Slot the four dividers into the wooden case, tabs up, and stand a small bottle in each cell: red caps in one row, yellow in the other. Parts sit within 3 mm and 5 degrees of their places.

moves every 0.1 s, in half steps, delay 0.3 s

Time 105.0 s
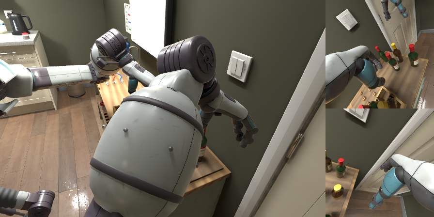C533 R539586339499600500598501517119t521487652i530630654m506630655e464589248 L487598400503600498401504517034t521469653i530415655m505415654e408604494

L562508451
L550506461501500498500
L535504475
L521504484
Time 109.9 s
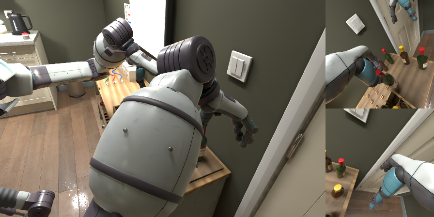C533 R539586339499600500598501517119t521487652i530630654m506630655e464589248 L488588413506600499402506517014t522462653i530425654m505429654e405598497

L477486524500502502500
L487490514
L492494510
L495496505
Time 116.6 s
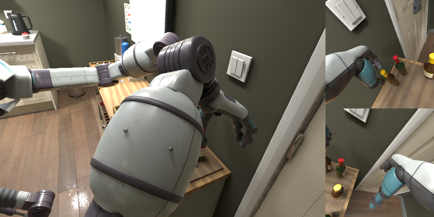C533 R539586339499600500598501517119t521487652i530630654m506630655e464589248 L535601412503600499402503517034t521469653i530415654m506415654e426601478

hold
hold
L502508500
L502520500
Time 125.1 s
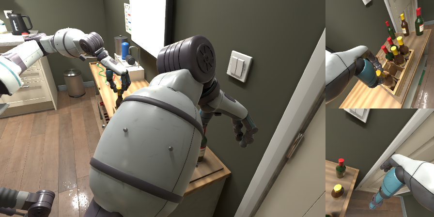C533 R539586339499600500598501517119t521487652i530630654m506630655e464589248 L447611456505600499402505517014t521465653i530429655m505432654e321574519

Li500499500m500499500
Lt500503500i500497500m500497500
Lt500506500i500491499m500490500
Lt500507500i500487499m500485500
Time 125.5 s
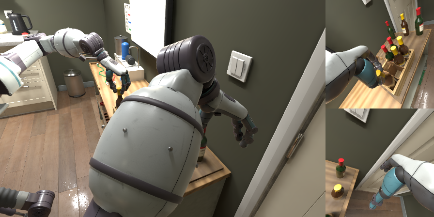C533 R539586339499600500598501517119t521487652i530630654m506630655e464589248 L447611456505600499402505517018t521467653i530427655m505431654e321574519

Lt501503500i500491500m500489500
Lt501499500i500496500m501494500
Lt501497500
Lt500497500i500501500
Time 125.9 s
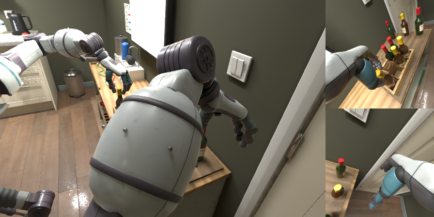C533 R538586339499600500598501517119t521487652i530630654m506630655e464589248 L447612456505600499402505517037t521473653i530416654m505417654e321574519

Lt500497500
hold
Le498492499
hold
Le495484497
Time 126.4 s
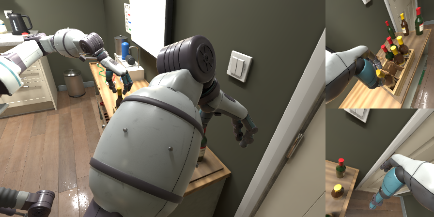C533 R538586339499600500598501517119t521487652i530630654m506630655e464589248 L447612456505600499402505517033t521469653i530416655m506415654e321574519

Le496484499
Le497476497
Le495476497
Le493476498
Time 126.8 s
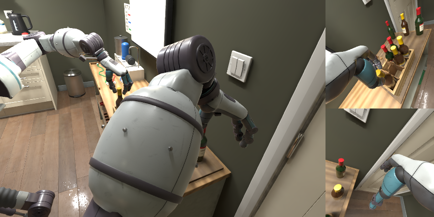C533 R538586339499600500598501517119t521487652i530630654m506630655e464589248 L447612456504600499402504517033t522469653i530416655m506415654e320572519

Le491466496
Le494456493
Le492450492
Le493440487
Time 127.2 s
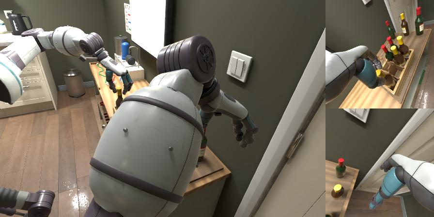C533 R539586339499600500598501517119t521487652i530630654m506630655e464589248 L447611457505600499402505517033t522468653i530416655m506415654e319568519

Le490434486
Le494434483
hold
L500500500e497486497
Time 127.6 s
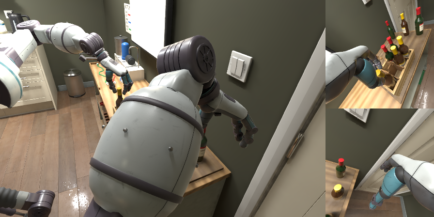C533 R539586339499600500598501517119t521487652i530630654m506630655e464589248 L447612456504600499402504517033t522468653i530416655m506415654e318554516

Le500494498
hold
hold
hold
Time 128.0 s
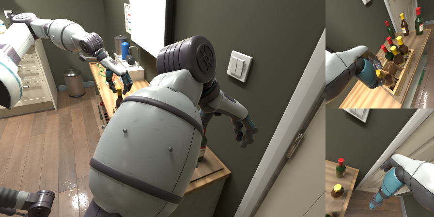C533 R539586339499600500598501517119t521487652i530630654m506630655e464589248 L447611456505600499402505517033t522468653i530416655m506415654e317548515

R494500491 L500486500
R488500484 L500476500
R488500486 L500480500e501520506
Le505548513
R500500502 Le506562517
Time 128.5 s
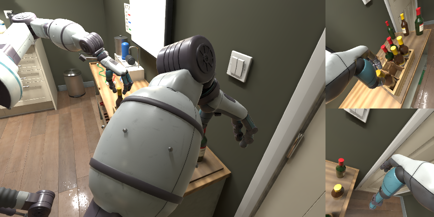C533 R538586338499600500598501517119t521487652i530630654m506630655e464589247 L447611456505600499402505517033t522468653i530416655m506415654e317548515

L500502502e510562514
Le509556512
Le510546508
Le510544508
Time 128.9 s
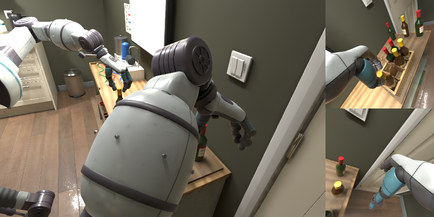C533 R537586336499600500598501517119t521487652i530630654m506630655e463590245 L447608456505600499402505517033t522468653i530416655m506415654e318556517

Le510540506
hold
Le509524502
R500498498 Lt500501500i500499500m500499500
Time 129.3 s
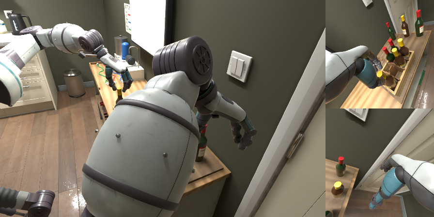C533 R537586336499600500598501517119t521487652i530630654m506630655e463589245 L447608456505600499402505517033t522468653i530416655m506415654e320568519

R485500481 L500488500e511526503
R467500457 L500472500
R448500433 L510464491
R439502422 L524470482e582598508
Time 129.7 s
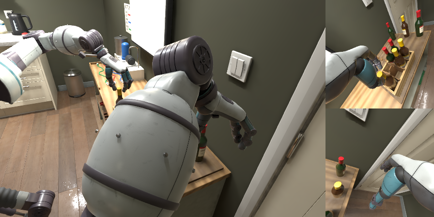C533 R537586336499600500598501517119t521487652i530630654m506630655e463590245 L447608456505600499402505517033t522469653i530416655m506415654e320571519

R445502429 L543478473e619610499
R457502443 L556480467
R463500452500500500500 L561482464
R464502455 L569480456
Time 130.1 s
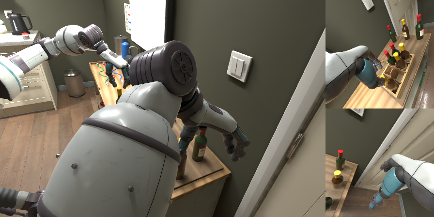C533 R527586324500600500599500517119t521486652i530630654m506630655e456591233 L449602455505600499402505517034t521469653i530415655m506415654e329583520

R464500455 L582478442
R472500464 L593482434
R483502475 L597490433
R493502489 L595498433
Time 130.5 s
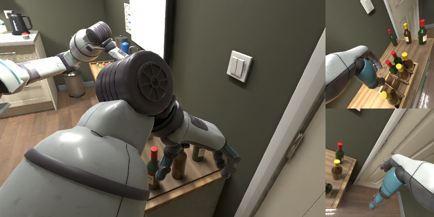C533 R518586313501600500598499517119t521486652i530630654m506630655e447592221 L462598447505600498402505517034t521469653i530415655m506414654e357601517

R497500497 L593504434
L593508434
L592512432
L592512432e582502442
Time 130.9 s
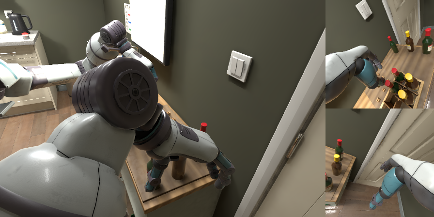C533 R514586307500600500599500517119t521486652i530630654m506630655e443592216 L481595433504600499402504517034t521469653i530415655m506414654e388607505

R500500500 L595512433
L595510435
L595510433
L593510434
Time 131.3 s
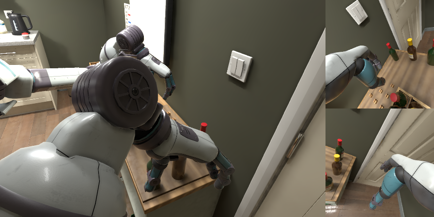C533 R514586307500600500599500517119t521486652i530630654m506630655e443592216 L503597418504600499402504517034t521469653i530415655m506414654e412608489

L593510434
L591508436
L586508441
L574508450
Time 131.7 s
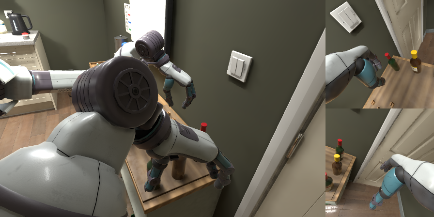C533 R514586307500600500599500517119t521486652i530630654m506630655e443592216 L523599404503600499402503517034t521469653i530415655m506414654e428607474

L560508458e534500446
L542504469
L526504479
L514502490
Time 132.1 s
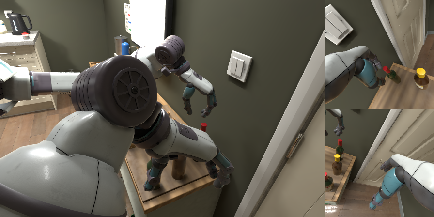C533 R514586308500600500598500517119t521486652i530630654m506630655e443592216 L540601393503600499402503517034t521469653i530415655m506414654e438604460

L507502496
hold
hold
hold
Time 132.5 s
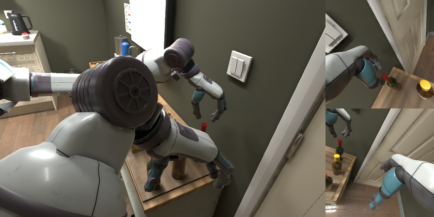C533 R514586308500600500599500517119t521486652i530630654m506630655e443592216 L544601389504600499402504517034t521469653i530415655m506414654e440604457

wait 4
Le498496507
Le495474520
Le490454533
Le488444536
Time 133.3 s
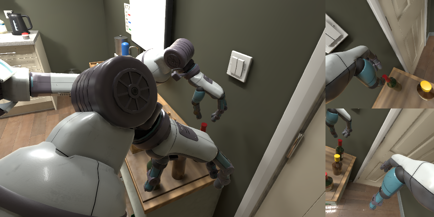C533 R514586308500600500599500517119t521486652i530630654m506630655e443592216 L545601389505600499402505517034t521469653i530415655m506414654e440604457

R500500500 Le486442536
Le487438532
Le486440528
Le487440524
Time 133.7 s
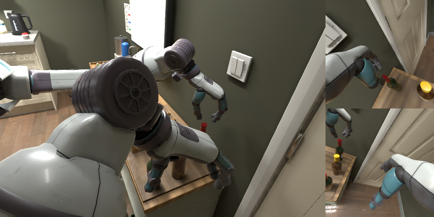C533 R514586307500600500599500517119t521486652i530630654m506630655e443592216 L545601388505600500402505517034t521469653i530415655m506414654e438593464

Le488450519
hold
hold
hold
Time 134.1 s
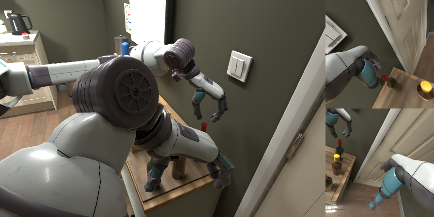C533 R514586307500600500599500517119t521486652i530630654m506630655e443592216 L545601389505600500402505517034t521469653i530415655m506414654e435580469

hold
hold
L496506501
L494516501
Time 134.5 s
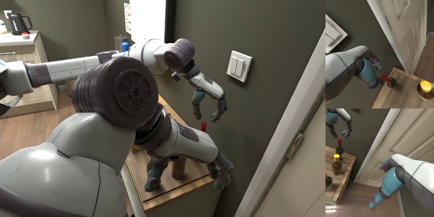C533 R514586307500600500599500517119t521486652i530630654m506630655e443592216 L545601389505600499402505517034t521469653i530415655m506414654e435580469

L496532501
L498544500t500498500i500502500m500501500
L498544500t500495500i500505500m500505500
L498536500t500495500e494514508
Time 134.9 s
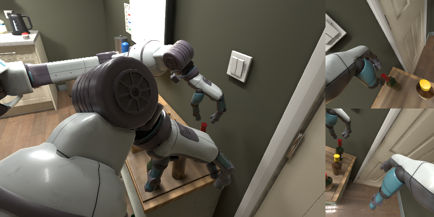C533 R514586307500600500599500517119t521486652i530630654m506630655e443592216 L544604389505600499402505517034t521469653i530415655m506414654e435581470

L500524500t500495500i500505500m500505500
L500514500t500496500i500505500m500505500
Lt500496500i500505500m500505500
Lt500496500i500505500m500505500
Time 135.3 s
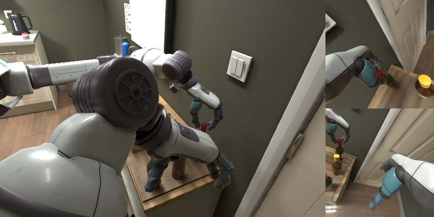C533 R514586307500600500599500517119t521486652i530630654m506630655e443592216 L544612389505600499402505517024t522464653i530420655m506419654e433585471

Lt500501500i500501500m500505500
Lm500505500
Lm500502500
Lt500492499i499505499m500500499
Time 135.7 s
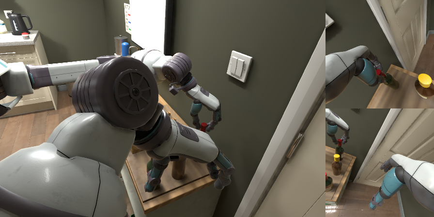C533 R514586307500600500599500517119t521486652i530630654m506630655e443592216 L544613389505600499402505517018t522462654i530424655m506425654e433586471

Lt501488497i499508498m500500499
Lt501488497m500501499
Li500508498m500503499
hold
hold
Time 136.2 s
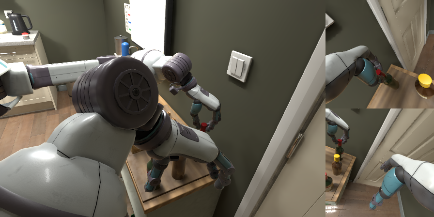C533 R514586307500600500599500517119t521486652i530630654m506630655e443592216 L544613389505600499402505517015t522461653i530424655m506426654e433586471

L500490500
L499476502
L486456512i500508497
L471444526t501488497i499510497m500503499
L453440543t501487497e466474544
L436446557500502500500i499510497e452476557
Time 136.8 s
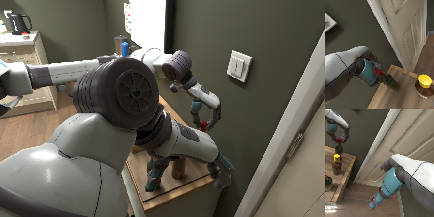C533 R514586307500600500599500517119t521486652i530630654m506630655e443592216 L543609390504600499402505517015t522461653i530425655m506427654e433584472

L428452567m500503498e444482564
L427458570t501487496e438488565
L429460571e437488561
L429460569e434486558
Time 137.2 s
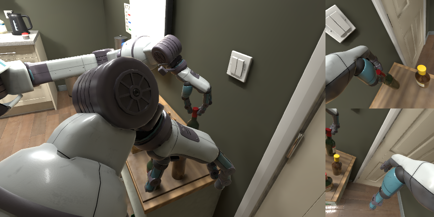C533 R514586307500600500598500517119t521486652i530630654m506630655e443592216 L531598401506600499402506518015t521461653i530425655m506427654e423580483

L427460572e433486554
L428458574e431488552
L430462573e430488549
L430462573
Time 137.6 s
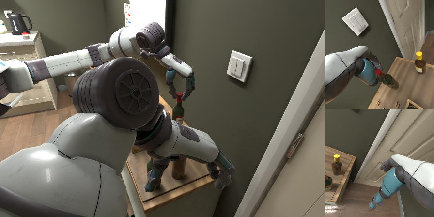C533 R514586307500600500599500517119t521486652i530630654m506630655e443592216 L516590416506600499402506518014t521460653i530425655m505427654e409577496

L428464574
L425470572
L423476573
L421482571e407498540
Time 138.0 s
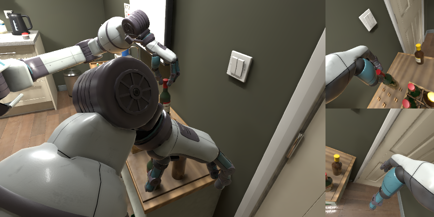C533 R514586307500600500598500517119t521486652i530630654m506630655e443592216 L503583430506600499402506518014t521460653i530425655m505427654e397576504

L419490570e400498537
L416496566e399498532
L417504562e394504529
L420510557e398504521
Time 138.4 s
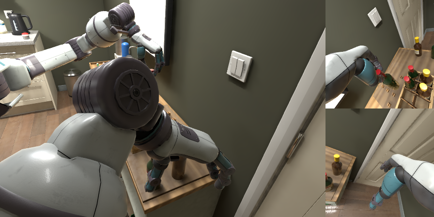C533 R514586307500600500598500517119t521486652i530630654m506630655e443592216 L486579445506600499402506518014t521460653i530425655m505427654e379576513

L432514548e411500514
L446512538
L461508526
L471508517
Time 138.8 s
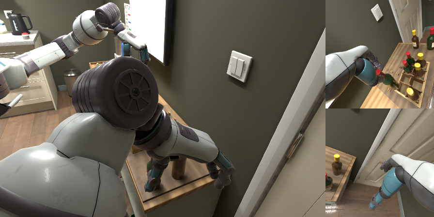C533 R514586307500600500598500517119t521486652i530630654m506630655e443592216 L469581458506600499402506518014t521460653i530425655m505427654e356576519

L482506511
L489502507
hold
hold
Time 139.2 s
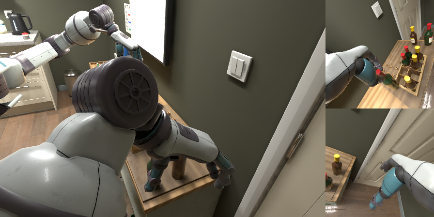C533 R514586307500600500599500517119t521486652i530630654m506630655e443592216 L461583463505600499402505518014t521460653i530425655m505427654e342576520

hold
hold
hold
hold
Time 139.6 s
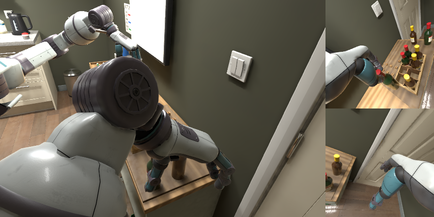C533 R514586307500600500599500517119t521486652i530630654m506630655e443592216 L460583463505600499402505518014t521460653i530425655m505427654e341576520

hold
L498506499
L497516497
L497524497498500499500
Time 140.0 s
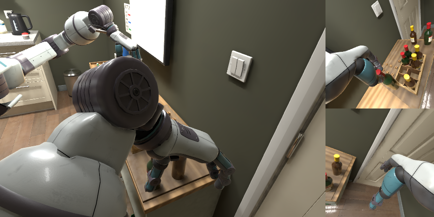C533 R514586307500600500599500517119t521486652i530630654m506630655e443592216 L460583463505600499402505518014t521460653i530425655m505427654e341576520

L498526500
L498532500
L500536500
L500538500
